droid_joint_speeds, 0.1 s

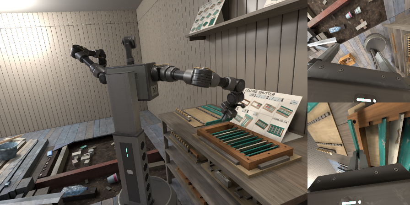R joints 93 133 -109 90 -69 31 -82, 70 -657 116, 42 35 -84, -64 -53 -55, 7. L joints 2 129 7 123 -73 37 130, 335 493 398, 0 0 -100, 0 -100 0, 110. Torso joints 814. Base. Camera -1145 -688 560, 89 39 -24, 38 -92 -11

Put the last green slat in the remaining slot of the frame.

[-0.10, -0.08, -0.26, -0.50, 0.05, 0.36, -0.43, 1.00, -0.01, 0.00, 0.00, -0.01, 0.00, 0.00, 0.00, 0.00, 0.001, 0.000, 0.000, 0.00]
